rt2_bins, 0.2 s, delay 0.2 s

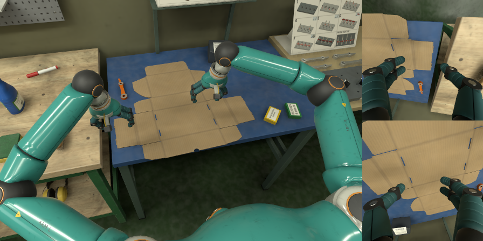R 596 -70 986, 22 9 -97, 13 98 12, 72, tips 0 -45 146, 12 44 147, -12 44 147. L 533 270 993, 21 -12 -97, 2 99 -11, 72, tips 0 45 145, 12 -44 147, -12 -44 146. Base. Camera 24 181 1608, 60 -17 -78, -23 -97 3

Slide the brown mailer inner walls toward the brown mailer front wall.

0 147 99 123 135 125 140 109 128 128 128 128 128 128 128 128 128 156 116 120 121 127 128 108 128 128 128 128 128 128 128 128 128 128 128 128
